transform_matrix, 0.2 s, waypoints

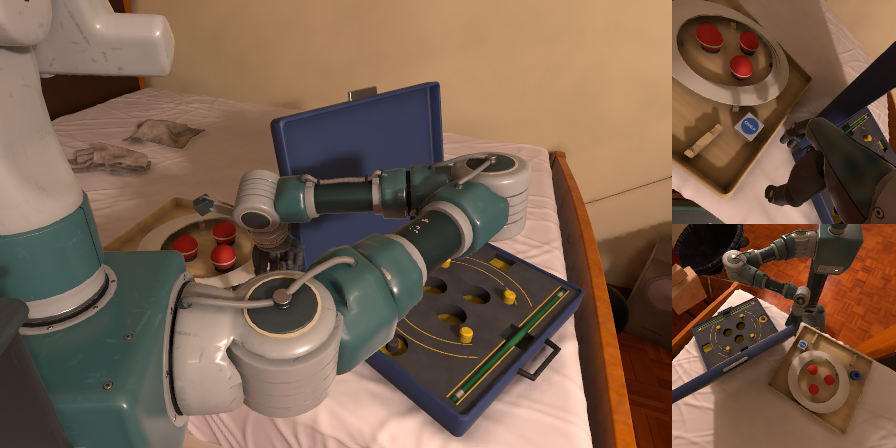R 419 -132 115, -22 7 -97, 92 -30 -23, 66, tips 15 6 124, 23 87 126, 6 88 126, -10 40 66, -22 40 59. Base. Camera -210 -178 648, 84 -9 -53, -9 -100 4
matrix: 0.313 0.924 -0.221 0.419 0.950 -0.304 0.073 -0.132 0.000 -0.233 -0.972 0.115; gripper: 0.066; thumb: 0.015 0.006 0.124; index: 0.023 0.087 0.126; middle: 0.006 0.088 0.126; ring: -0.010 0.040 0.066; little: -0.022 0.040 0.059
base: 0.000 0.000 0.000

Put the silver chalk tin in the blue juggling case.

matrix: 0.394 0.913 -0.102 0.454 0.919 -0.392 0.045 -0.097 0.001 -0.111 -0.994 0.098; little: -0.021 0.040 0.059
